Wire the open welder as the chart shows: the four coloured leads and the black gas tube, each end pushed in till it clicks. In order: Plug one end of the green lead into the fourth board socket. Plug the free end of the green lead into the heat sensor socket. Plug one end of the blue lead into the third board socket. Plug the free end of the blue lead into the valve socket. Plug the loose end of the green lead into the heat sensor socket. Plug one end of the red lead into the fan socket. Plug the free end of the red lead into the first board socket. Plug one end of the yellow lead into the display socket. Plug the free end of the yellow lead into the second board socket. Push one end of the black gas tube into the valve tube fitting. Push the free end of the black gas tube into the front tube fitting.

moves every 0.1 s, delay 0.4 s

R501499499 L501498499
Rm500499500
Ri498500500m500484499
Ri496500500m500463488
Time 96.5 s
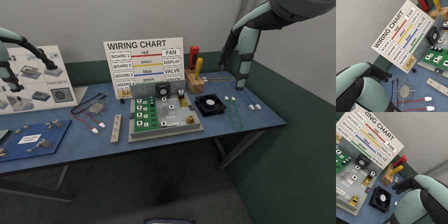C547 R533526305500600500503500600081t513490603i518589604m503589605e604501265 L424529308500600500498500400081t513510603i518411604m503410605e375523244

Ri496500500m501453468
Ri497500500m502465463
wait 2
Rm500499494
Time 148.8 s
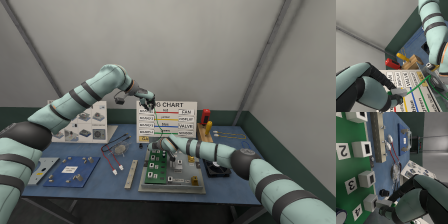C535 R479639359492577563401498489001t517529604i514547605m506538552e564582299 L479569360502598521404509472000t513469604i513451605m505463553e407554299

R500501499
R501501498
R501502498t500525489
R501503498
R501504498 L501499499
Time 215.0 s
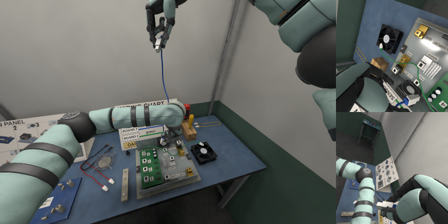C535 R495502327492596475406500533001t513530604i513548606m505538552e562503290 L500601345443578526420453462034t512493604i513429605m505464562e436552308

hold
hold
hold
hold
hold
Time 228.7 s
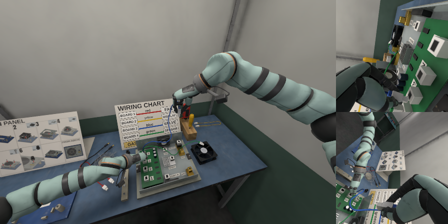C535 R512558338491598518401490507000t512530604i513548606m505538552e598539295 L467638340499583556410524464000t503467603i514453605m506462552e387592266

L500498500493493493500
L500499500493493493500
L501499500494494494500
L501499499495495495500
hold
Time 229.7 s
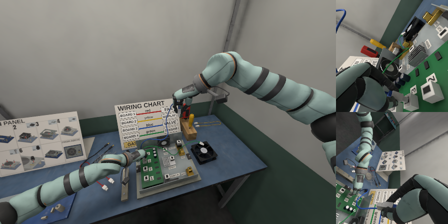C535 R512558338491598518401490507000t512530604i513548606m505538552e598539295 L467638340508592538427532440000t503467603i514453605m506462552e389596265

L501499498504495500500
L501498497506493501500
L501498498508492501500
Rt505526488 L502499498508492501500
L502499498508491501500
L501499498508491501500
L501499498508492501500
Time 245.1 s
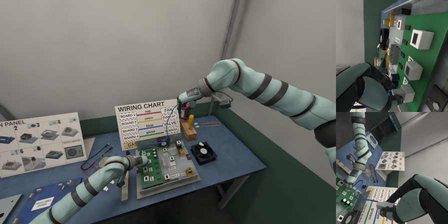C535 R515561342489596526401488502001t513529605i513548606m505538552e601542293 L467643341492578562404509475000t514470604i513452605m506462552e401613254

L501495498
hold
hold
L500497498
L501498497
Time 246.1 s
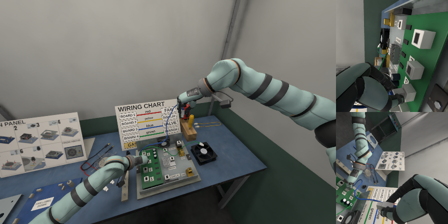C535 R516561341489596526401488502000t513530605i513548606m505538552e601542293 L467642341492578562404510475000t515470604i513452605m506462552e401613254

Lt501502500i500499500
Lt501502500i500498500
Lt501505500i500495500m500500501
Lt499506500i500493499m500500502
Lt498505500m500501506
hold
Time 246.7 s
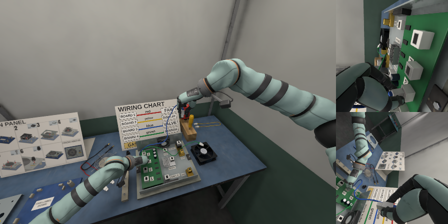C535 R516561342489596526401488502000t513530605i513548606m505538552e601542293 L467643341492578562404510475004t515473604i513449606m506462552e401613254

Lt498502500i499498500m499500505
L500497498t499505500i500495501m499500505
R500501500 L500496496t500503500i500497501m500501503
R501510504503499500500 L501491490t500506500i500494500m500500502
R501521508506498500500 L502485483t500502500i500499500m500500501
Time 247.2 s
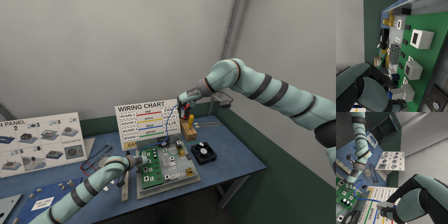C535 R516561342489596526401488502000t513530605i513548606m505538552e601542293 L467643341492578562404510475013t514479604i513442605m506463558e401613254

R502533512508497500500 L502481478t500507500i500494500
R503541516509496500500 L500478476t500502500i500499500
R504544518510495501500 L494475478t500507500i500494500
R503545518511495501500 L487474480t500506500i500495500
R502545518511496500500 L476473484i500495500
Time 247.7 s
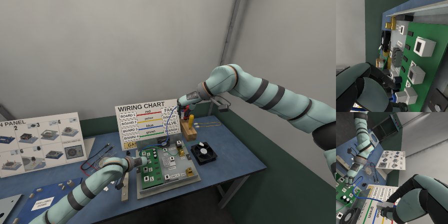C535 R516569345489594532401488499000t512530605i513548606m505538552e602548293 L467638336492578562404510475021t513484605i513437606m505463562e399613251

R503545517510496500500 L467472487e470475486
R502544516510495501500 L460470489e466467483
R501543516511495501500 L456468490
R501544517511496500500 L455469491
R502544516510496500500 L455470491
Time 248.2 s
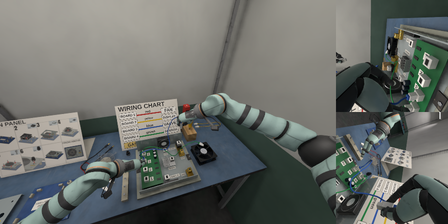C535 R517594356484587547401489488000t512530605i513548606m505538552e601565293 L459625325492578562404510475033t513492605i513430606m505464562e387605244

R503540514509497501500 L454470490e477448470
R503534512508498501500 L455470489e485456467
R502528507506498500500 L456469490e492467469
R501523503 L456469491
R501516502 L455469491
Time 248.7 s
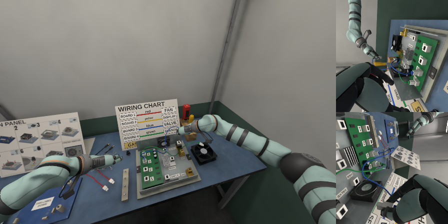C535 R518619366478576561403491477000t512530605i513548606m505538552e595582291 L435609320492578562404510475034t513492605i513429606m505464562e370578230

R500510501 L456470492
R500505499 L462474493
L471479495
L484488497
L495495499
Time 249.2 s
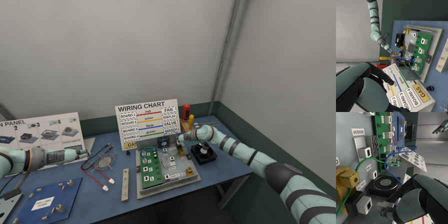C535 R518633370476572565404492474000t512530605i513548606m505538552e590589290 L411593314492578562404510475034t513493605i513429606m505464562e369568214

hold
hold
hold
hold
R501498499
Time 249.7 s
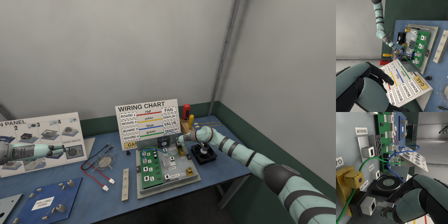C535 R518634370476572565404492474000t512530605i513548606m505538552e589589290 L400586312492578562404510475034t513493605i513429606m505464562e369568212

R501498500
hold
R501498499
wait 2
R502501500501500501500
R503503500501501502500
R503502499 L501498499
hold
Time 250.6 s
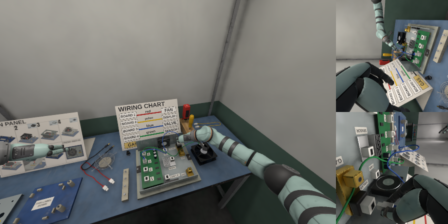C535 R518634370476572565404492474000t512530605i513548606m505538552e589589290 L400586313492578562404510475034t513493605i513429606m505464562e369568212

hold
hold
R500499499
R499500500501501501500t505526488
hold
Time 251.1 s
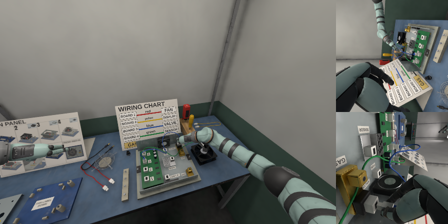C535 R519635370476571566404491475000t512530605i513548606m505538552e589591289 L400586313492578562404510475034t513493605i513429606m505464562e369568212

R501500499
R501501498
R501502498
R501503499
R501504499
R501504499
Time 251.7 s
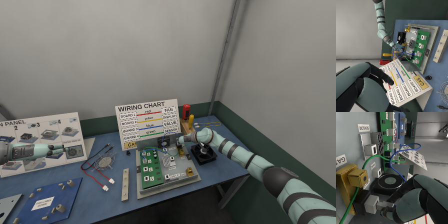C535 R518636370476571567404490476001t513530605i513548606m505538552e589592289 L400586313492578562404510475034t513493605i513429606m505464562e369568212

R500503500
hold
hold
hold
hold
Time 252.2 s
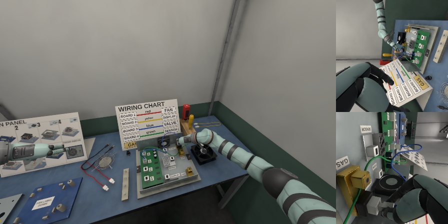C535 R518637371476570567404490476000t512530605i513548606m505538552e588592289 L400586313492578562404510475034t513493605i513429606m505464562e369568213

R500500500
R500498500
R500497500
R500495500
R500495499
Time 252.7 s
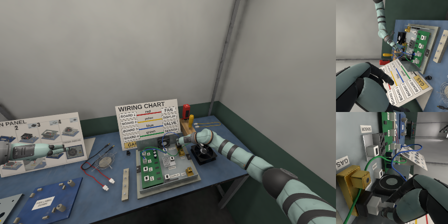C535 R518637371476570567404490476001t512530605i513548606m505538552e589592289 L400586313492578562404510475034t513493605i513429606m505464562e369568213

R500496499
hold
hold
R501500499
R501501499
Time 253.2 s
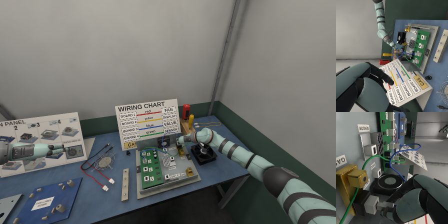C535 R518635370476571567404490476001t513529605i513548606m505538552e589591289 L400586313492578562404510475034t513493605i513429606m505464562e369568212

R501501499
R501502499
R501503499
R501504499
R501504499t507527488i506473486
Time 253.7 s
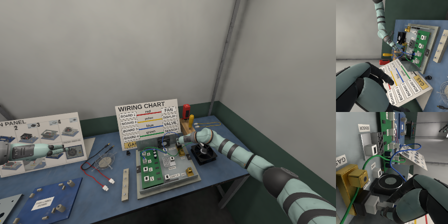C535 R518636370476571567404490476001t513530605i513548606m505538552e589592289 L400586313492578562404510475034t513493605i513429606m505464562e369568212

hold
hold
R501501500
R501499500
R501498500
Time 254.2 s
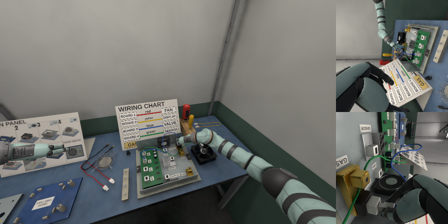C535 R518637371476570567404490476000t511530604i513548606m505538552e588592289 L400586313492578562404510475034t513493605i513429606m505464562e369568213

R501496499
hold
R502496498
R502497498
hold
R501499499t501527488
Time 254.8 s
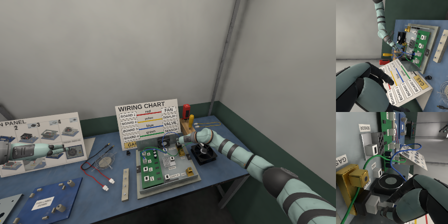C535 R518636370476571566404490476001t514529605i513547606m505538552e589591288 L400586313492578562404510475034t513493605i513429606m505464562e369568212

R501500499
R501502499
R500503499t500526487
R500504499
R500505498
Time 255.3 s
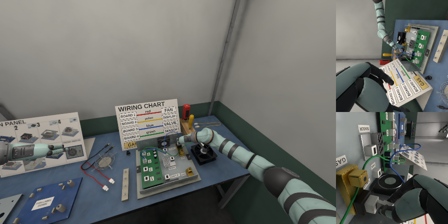C535 R519636370476571567404490476000t517530605i513548606m505538552e589591288 L400586313492578562404510475034t513493605i513429606m505464562e369568212

hold
hold
hold
Rt502525489i506472485
hold
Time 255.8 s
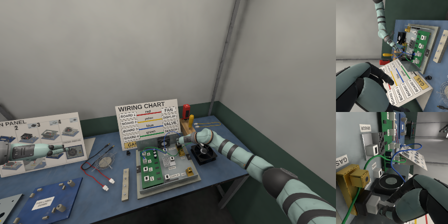C535 R518636371476570567404490476000t514530604i513548606m505538552e589592289 L400586313492578562404510475034t513493605i513429606m505464562e369568213

R501504499
R502506499
R502507499
R502509499
R502511500
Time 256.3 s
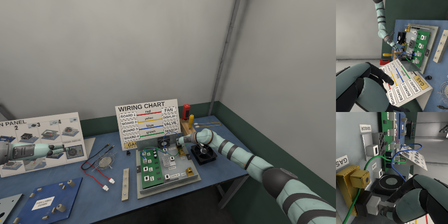C535 R518637371476570567404490476000t513530604i513548606m505538552e588592289 L400586313492578562404510475034t513493605i513429606m505464562e369568213

R502511500t505526488i505473486
R502511501
hold
R502505501
R502502501
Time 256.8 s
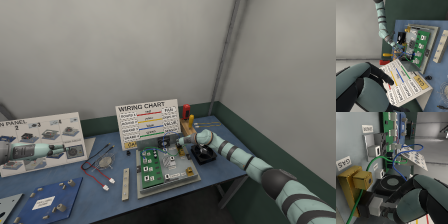C534 R519638371475570567404489475000t509531604i513549606m505538552e588593289 L400586313492578562404510475034t513493605i513429606m505464562e369568214

R502501500
R502501500
R502501500
hold
hold
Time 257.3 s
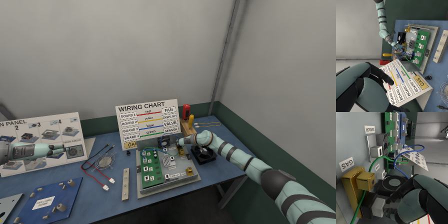C535 R519639370475570567404490475000t504534602i514547606m505538552e588593288 L400586313492578562404510475034t513493605i513429606m505464562e369568213

L509500506499496497500
L518503513496493494500
L525506517494490492500
L529507519494488491500
Rt513522490 L531507519494487490500
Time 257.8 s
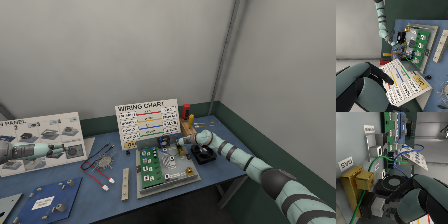C535 R519639370475570567404490475000t504534602i515547606m505538552e588593288 L401586313492579561404510474034t513493605i513429606m505464562e369567214

L531506519493487490500
L528505517494489491500
L523505514495490491500e505464528
L522505513495490491500e501504524
Re499500500 L526506515495489491500e499542527
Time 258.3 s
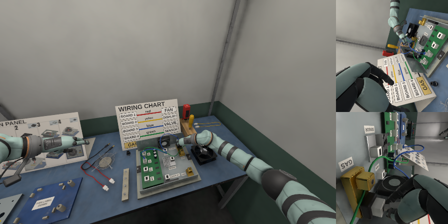C535 R519639370475570567404490475000t504534602i515547606m505538552e588593288 L415591323494586550415521452034t513493605i513429606m505464562e367552228

L531507519494488490500
L533506521493487490500
L533506521493487490500
Rt514523490i504475486 L532507520493487490500
L531508520493486490500
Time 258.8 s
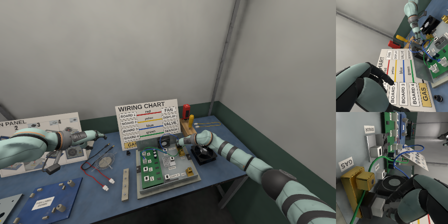C535 R519639370476570567404490475000t504534602i515547606m505538552e588593288 L428595332500592539431528433034t513493605i513429606m505464562e368558244

L531509520494487489500
L531509520494487489500
L530508518493486490500
L529508518493486490500
L529508519494487490500
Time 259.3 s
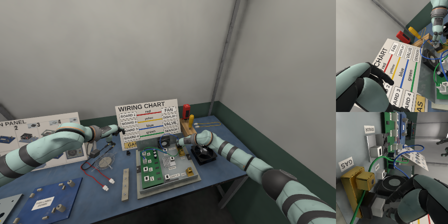C535 R518639370475570567404490475000t504534602i514547606m505538552e588593288 L446600343510596527456528415034t513493605i513429606m505464562e379578264

L530507519494487490500
L530508519493487490500
L531509519493487490500
Rt515523489 L531508519493486490500
L530508519493486490500
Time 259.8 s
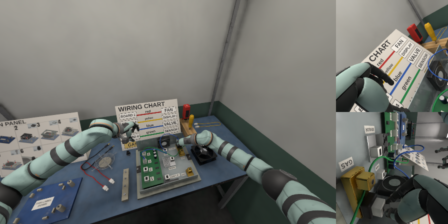C535 R518639370475570567404490475000t505534603i514547605m505538552e588593288 L462605354523595518484523404034t513493605i513429606m505464562e395588278

L529509518494487490500
L528509517494487490500
Rt509523489 L523508515495489491500
R502500500 L517506511496492494500
L509503504498496497500
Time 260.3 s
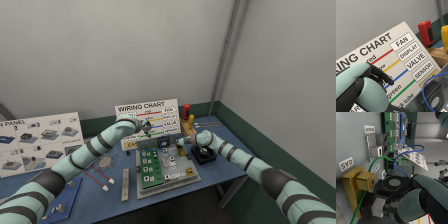C535 R518639370475570567404490475000t509534603i514547605m505538552e588593288 L479610365538592513512509401034t513493605i513429606m505464562e414594289

hold
hold
hold
Rt507522489
L500499500
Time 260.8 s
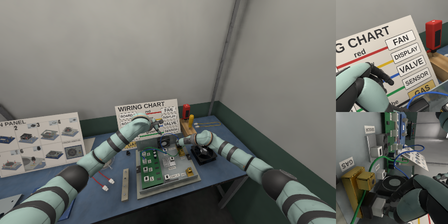C535 R518639370475570566404490475000t510534603i514547606m505538552e588593288 L488614371547588512526499403034t513493605i513429606m505464562e423595291

L500499501
hold
hold
L502504500t500498500
L504510502t500494500i500504500
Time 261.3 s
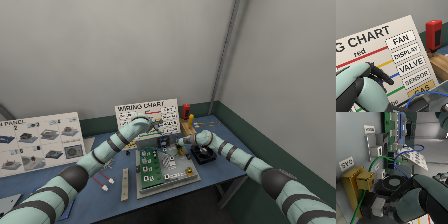C535 R518639370475570566404490475000t509534603i514547606m505538552e588593288 L488614371547588512526500403034t513493605i513429606m505464562e423595291

L506515503
Rt507522489 L507517504t500495500i500504500
L507516503t500496500i500505500
L507514501t500496500i500505500
L505510501t500496500i500505500
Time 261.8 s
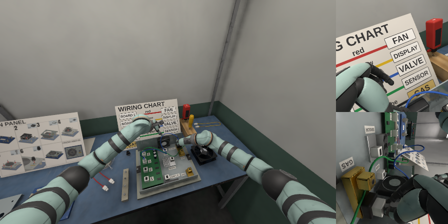C535 R518639370475571566404490475000t509534603i514547605m505538552e588593288 L489617372547588512526500403030t513489605i513431606m505464562e425597291

Rt507522490i505474486 L504506500t500496500i500505500
L503503499t500497499i500505499
L501500499t500499500i500502500
Lt500499500
Li500502500
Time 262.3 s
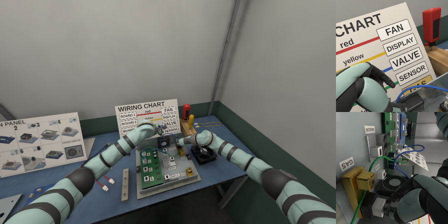C535 R518639370475571566404490475000t508534603i514547606m505538552e588593288 L492625373547588512526500403020t513483605i513438606m505464562e428598291

Lt500496500i500506500
Lt500495500
Rt506522490 Li500505500
Lt499496500i500506500
Lt499496500i500506500
